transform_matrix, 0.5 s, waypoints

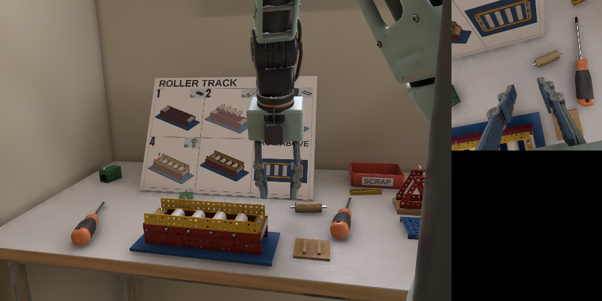R 489 28 72, 27 -12 -96, -41 -91 1, 45. Base. Camera -208 274 347, 95 -19 -26, -21 -98 -3
matrix: 0.874 -0.408 0.266 0.489 -0.388 -0.913 -0.125 0.028 0.294 0.006 -0.956 0.072; gripper: 0.045
base: 0.000 0.000 0.000

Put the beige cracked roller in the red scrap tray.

matrix: 0.928 0.321 0.190 0.498 0.316 -0.947 0.059 -0.003 0.199 0.005 -0.980 0.072; gripper: 0.044
base: 0.000 0.000 0.001
